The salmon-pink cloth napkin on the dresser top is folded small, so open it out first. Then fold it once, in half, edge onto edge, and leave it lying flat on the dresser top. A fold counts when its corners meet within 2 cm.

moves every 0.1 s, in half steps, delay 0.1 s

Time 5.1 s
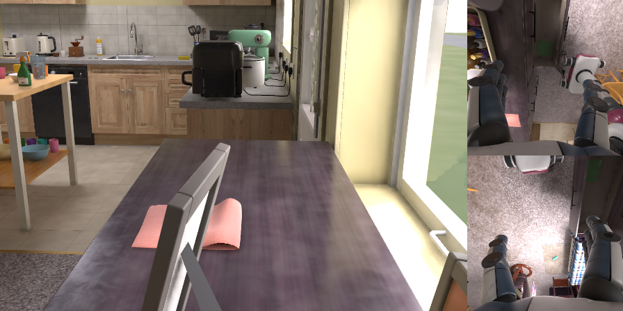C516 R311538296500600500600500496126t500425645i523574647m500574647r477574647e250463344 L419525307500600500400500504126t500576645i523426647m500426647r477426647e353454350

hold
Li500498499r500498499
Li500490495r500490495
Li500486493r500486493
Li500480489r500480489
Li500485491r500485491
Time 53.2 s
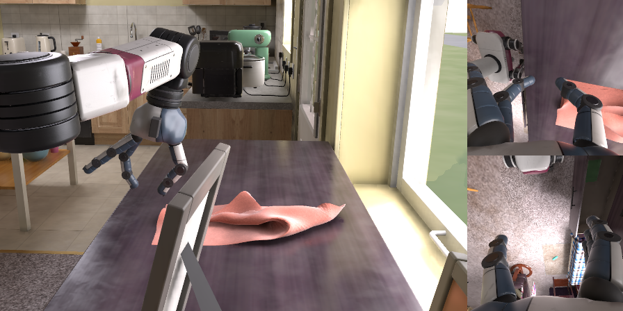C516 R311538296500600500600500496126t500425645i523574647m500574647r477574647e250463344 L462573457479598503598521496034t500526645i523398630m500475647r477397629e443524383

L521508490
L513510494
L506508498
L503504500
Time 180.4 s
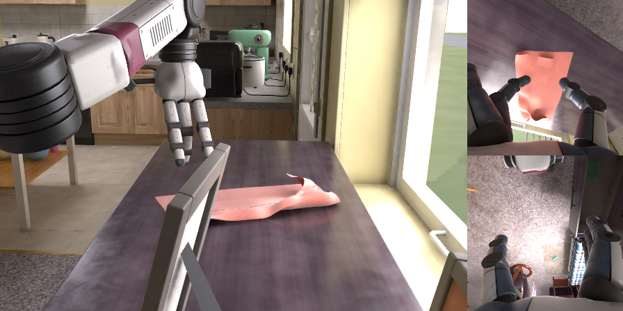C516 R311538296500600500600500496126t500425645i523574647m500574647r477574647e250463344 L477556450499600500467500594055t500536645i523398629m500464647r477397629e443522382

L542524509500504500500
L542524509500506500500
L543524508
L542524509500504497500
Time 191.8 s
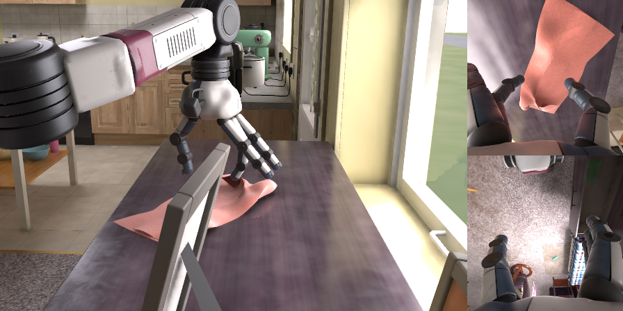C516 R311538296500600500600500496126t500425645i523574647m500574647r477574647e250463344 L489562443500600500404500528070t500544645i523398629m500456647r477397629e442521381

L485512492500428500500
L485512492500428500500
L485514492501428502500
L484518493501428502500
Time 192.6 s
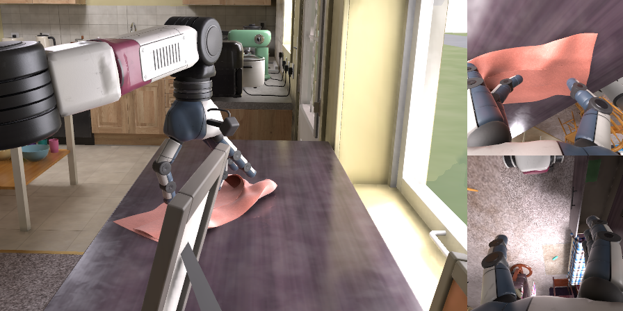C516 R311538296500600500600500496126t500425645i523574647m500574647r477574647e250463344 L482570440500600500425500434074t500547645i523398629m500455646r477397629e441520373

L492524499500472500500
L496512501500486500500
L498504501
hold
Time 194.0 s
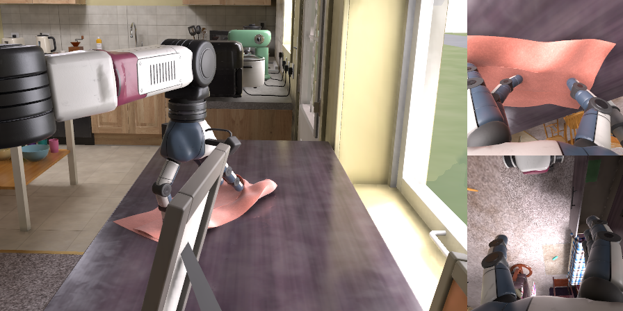C516 R311538296500600500600500496126t500425645i523574647m500574647r477574647e250463344 L480577440500600500437500422074t500547645i523398629m500455646r477397629e440520372

L500510500
L500510500
L500500500
hold
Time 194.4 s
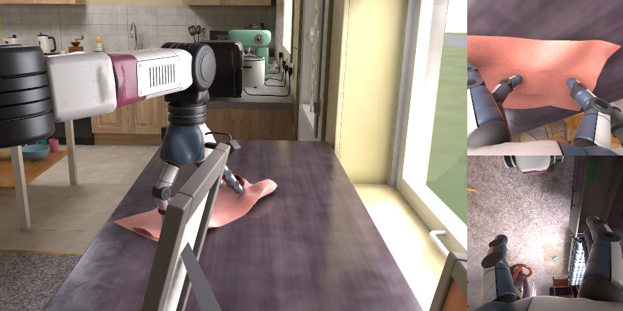C516 R311538296500600500600500496126t500425645i523574647m500574647r477574647e250463344 L480578440500600500437500422075t500546645i523398629m500454646r477397629e440520372

Lt500501500
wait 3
Lm500500501
Lm500502501
Lt500491500m500510500
L501502502t500489500m500512500
L503504503t500489500m500512500
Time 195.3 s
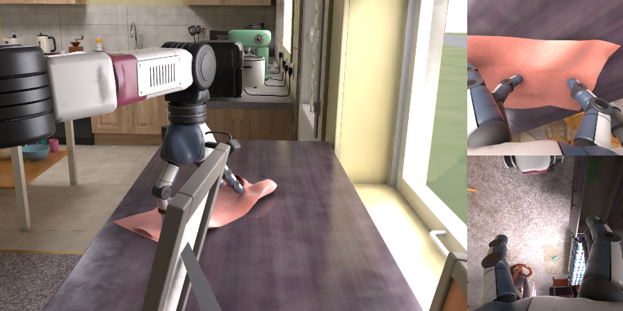C516 R311538296500600500600500496126t500425645i523574647m500574647r477574647e250463344 L480578440500600500437500422072t500546645i523398629m500456647r477397629e440520372

L504504505t500489500m500511500
L505504506t500496499m500508499r500501501
L505504506t500490498i500503503m500518496r500505504
L504504505t500484496i500507506m500526493r500506505
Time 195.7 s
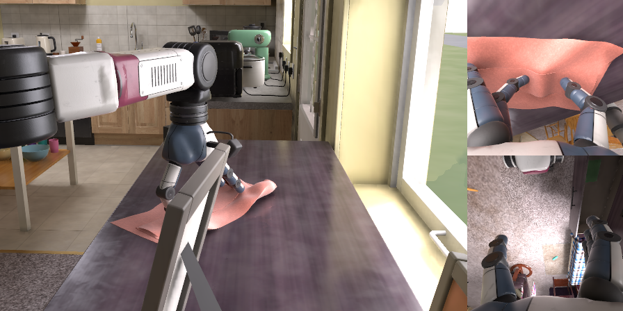C516 R311538296500600500600500496126t500425645i523574647m500574647r477574647e250463344 L481578441500600501437500422050t500534645i523398629m500467647r477397629e441521373

L504502505t500484496i500508506r500506505
L504500505t500487498i500507506m500513497r500506505
L505502506500498500500t500493500i500506505m500503501r500506505
L505504506t500498501i500507504m500497503r500507505
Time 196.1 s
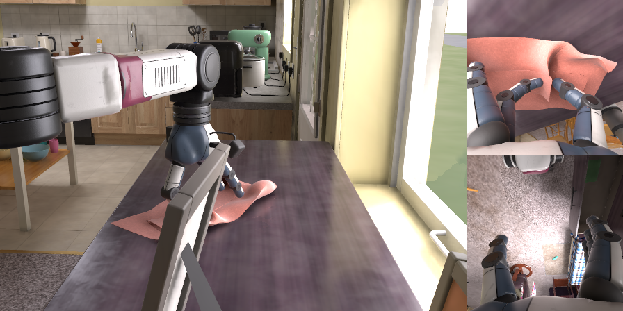C516 R311538296500600500600500496126t500425645i523574647m500574647r477574647e250463344 L482579442500600500437500422012t500520642i523405636m500491641r477404635e441521374

L505504506t500500502i500505503m500496504
L505504506i500501500m500496503r500501501
L505504506t500501501i500494496m500496502r500500499
L504504505t500500501i500490493m500497502r500498498
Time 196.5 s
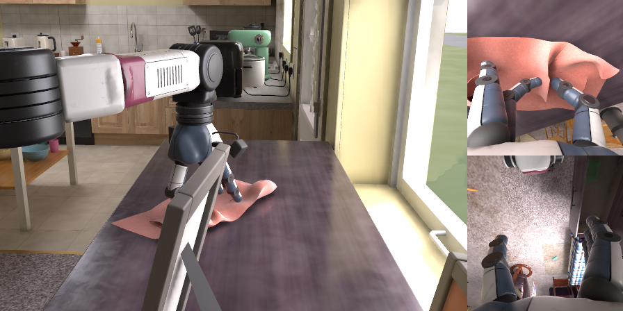C516 R311538296500600500600500496126t500425645i523574647m500574647r477574647e250463344 L483579443500600500438500422014t500519644i523415642m500488644r477410639e441521376

Li500490493m500497502r500497497
Li500492494m500496502
Li500493495m500497501r500496497
Li500495496r500496497
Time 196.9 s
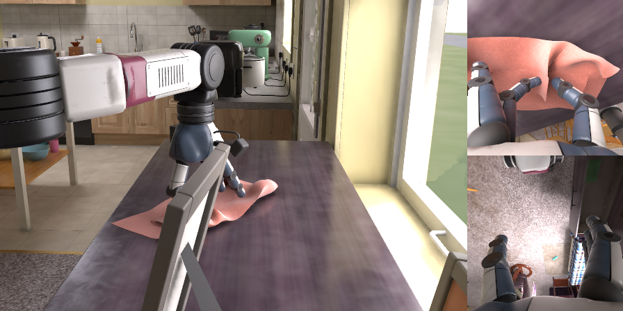C516 R311538296500600500600500496126t500425645i523574647m500574647r477574647e250463344 L483579444500600500438500422015t500520644i523406637m500487645r477408637e442522376

L501500502i500496496m500497501r500496497
L501496502t500502501i500497497m500494502r500496497
L501490502t500508501i500497497m500488502r500495497
L500476500t500513500i500496497m500484501r500495496
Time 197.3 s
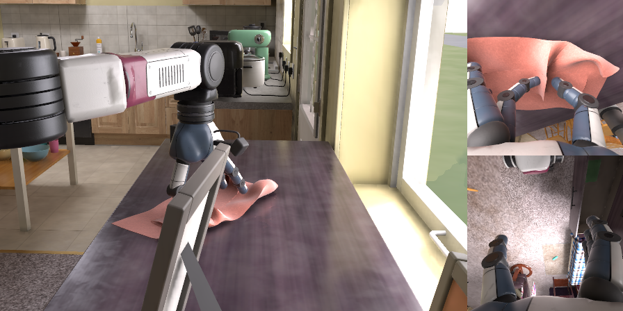C516 R311538296500600500600500496126t500425645i523574647m500574647r477574647e250463344 L483578444500600500438500422018t500520645i523402633m500485646r477403634e442522377

L500462500t500513500m500485500r500496497
L505450506502500499500
L514444517502500496500
L524450532502500493500
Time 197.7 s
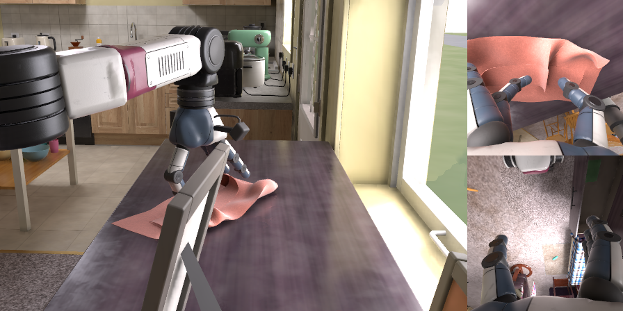C516 R311538296500600500600500496126t500425645i523574647m500574647r477574647e250463344 L484571445500600501438501422046t500532645i523397629m500469647r477397629e442521377

L535460544505500490500
L541470552505500488500
L544476555507500486500
L540480550505500488500
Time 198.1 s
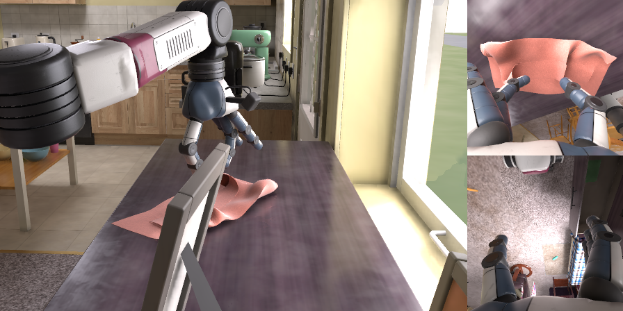C516 R311538296500600500600500496126t500425645i523574647m500574647r477574647e250463344 L490562453506600504438507422050t500534645i523398629m500467646r477397629e443523387

L533484543505500488500
L526488533504500489500
L521490524504500492500
L513494515
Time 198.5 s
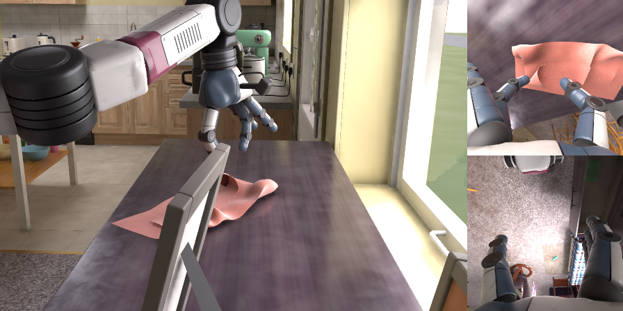C516 R311538296500600500600500496126t500425645i523574647m500574647r477574647e250463344 L498558462513599507439514422050t500534645i523398629m500467646r477397629e444524397

hold
hold
hold
L498506501510504499500t500495500m500505500
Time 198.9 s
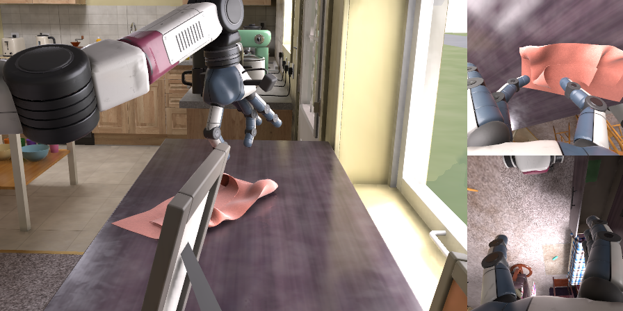C516 R311538296500600500600500496126t500425645i523574647m500574647r477574647e250463344 L499558464515599508439516422050t500534645i523398629m500467646r477397629e444524400

L497514503521508500500
L496520501531512503500t500495500
L493524501538514505500t500495500m500505500
L491526502541514505500t500495500m500505500
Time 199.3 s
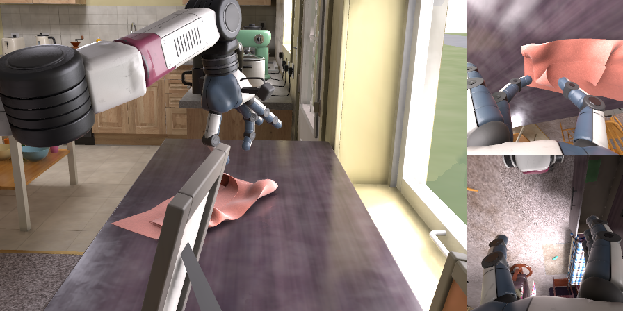C516 R311538296500600500600500496126t500425645i523574647m500574647r477574647e250463344 L499560465516597520435525428042t500531645i523398629m500471646r477397629e444524392

L490526503541514505500t500499500m500501500
L491522502538512505500t500494499i500501501m500507499r500501501
L493518501532510504500t500498500i500500499m500502500r500500499
L496514501524508503500t500495499i500501500m500507499r500501500
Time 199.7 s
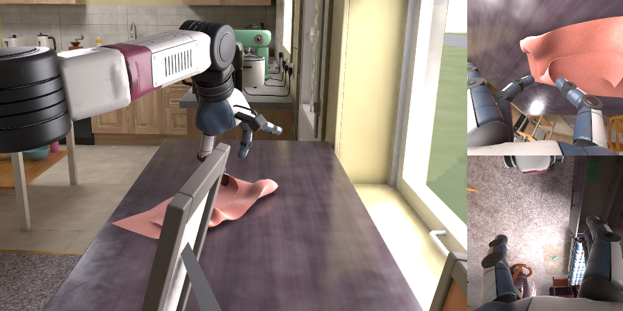C516 R311538296500600500600500496126t500425645i523574647m500574647r477574647e250463344 L497565466517588544428541444035t500527645i523398630m500475646r477398629e442522376

L496510501518506503500t500501500i500499499m500499500r500499499
L497506500t500501500
Li500497498m500497501r500497498
Li500496496r500496497
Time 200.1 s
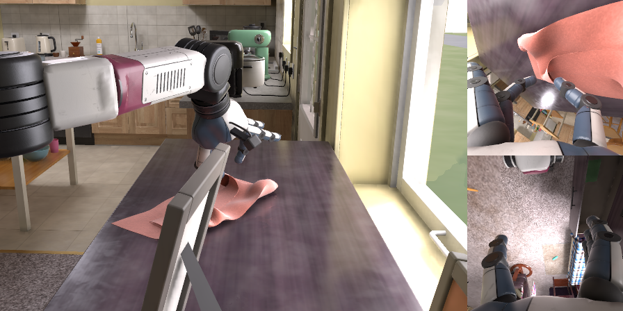C516 R311538296500600500600500496126t500425645i523574647m500574647r477574647e250463344 L496567466518582554425547453030t500525645i523400632m500478646r477400632e440522370

Li500498498r500498498
L500502500
L501508502r500499499
L502514506502500499500
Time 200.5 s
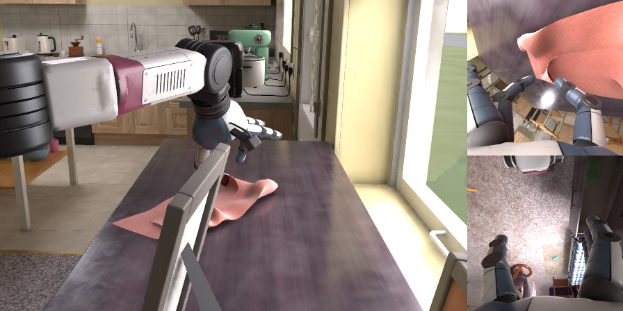C516 R311538296500600500600500496126t500425645i523574647m500574647r477574647e250463344 L496567466517582554425547453032t500525645i523398629m500476647r477399631e440522370

L504522507
L505526509
L509522514
L513516518
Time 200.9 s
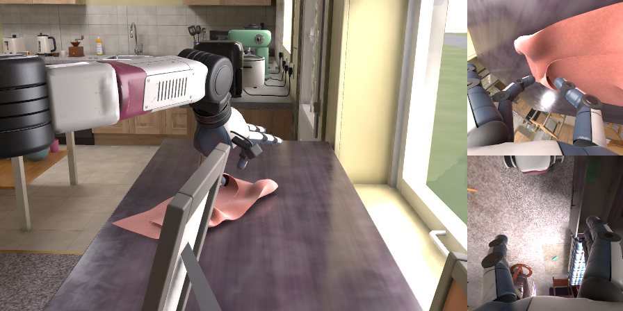C516 R311538296500600500600500496126t500425645i523574647m500574647r477574647e250463344 L497571468518582555425548453032t500525645i523397629m500476647r477399630e440523371

L514508520
L513504518500500500500
L509500514
L508500509
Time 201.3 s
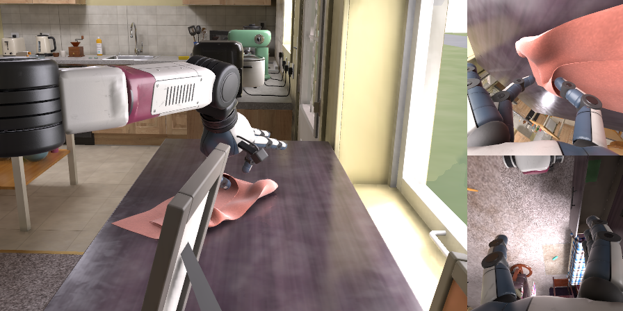C516 R311538296500600500600500496126t500425645i523574647m500574647r477574647e250463344 L500574472517582555425547453032t500525645i523397629m500476647r477399630e442524376

hold
hold
L500500500
hold
hold
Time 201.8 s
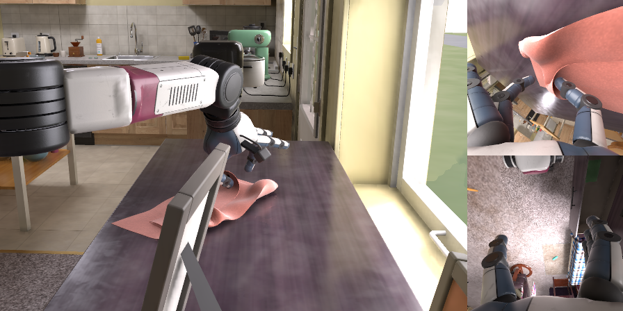C516 R311538296500600500600500496126t500425645i523574647m500574647r477574647e250463344 L501574473518582555425547453032t500525645i523397629m500476647r477399630e442524378

L497502500t500497500m500505500
L496502498t500496500
L497502497m500506500
L497502497t500496501m500506500
L496502498t500496501m500506500
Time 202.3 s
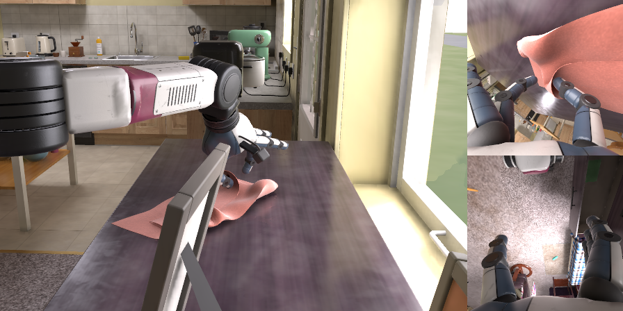C516 R311538296500600500600500496126t500425645i523574647m500574647r477574647e250463344 L500574473518582555425547453024t500522645i523397629m500480647r477399630e442524377

L496502498t500496500m500506500
L496502498t500494500m500506500
L496502498t500494500m500506500
L497502497t500495500m500506500
